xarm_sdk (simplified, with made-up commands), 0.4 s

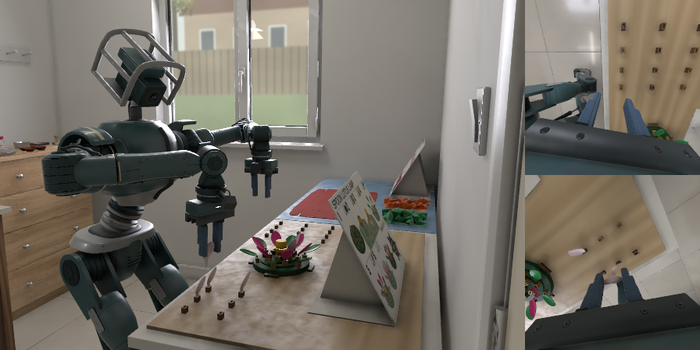R 464 -232 145, -5 1 -100, -22 -97 0, 31. L 300 310 158, 0 0 -100, 100 -7 0, 41. Base. Camera 1065 -1068 496, -48 86 -17, 88 48 0
right.set_servo_cartesian([463.7, -231.6, 145.4, -180.0, 3.2, -13.0])
right.set_gripper_position(240)
left.set_servo_cartesian([300.4, 309.8, 157.7, 179.8, -0.2, 86.1])
left.set_gripper_position(317)
base.move(0.0, 0.0, 0.0)

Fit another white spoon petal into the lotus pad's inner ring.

right.set_servo_cartesian([483.3, -113.0, 155.2, -180.0, 1.6, -45.4])
right.set_gripper_position(202)
left.set_servo_cartesian([300.4, 309.6, 157.9, 179.8, -0.1, 86.1])
base.move(-0.1, 0.0, 0.0)
